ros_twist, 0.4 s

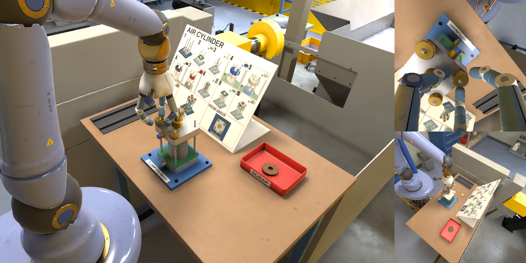R 403 99 163, 0 0 -100, -15 99 0, 35, tips 0 -26 146, 22 13 146, -22 12 146. Base. Camera 1 -407 646, 57 52 -64, 69 -72 3

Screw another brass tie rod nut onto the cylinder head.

twist: {linear: {x: 0.000, y: 0.000, z: 0.000}, angular: {x: 0.00, y: 0.00, z: 0.00}}
gripper: {position: 0.026}
thumb: {thumb_x: 0.000, thumb_y: 0.013, thumb_z: 0.000}
index: {index_x: -0.009, index_y: -0.005, index_z: 0.000}
middle: {middle_x: 0.011, middle_y: -0.005, middle_z: 0.000}
cmd_vel: {linear: {x: 0.000, y: 0.000}, angular: {z: 0.000}}
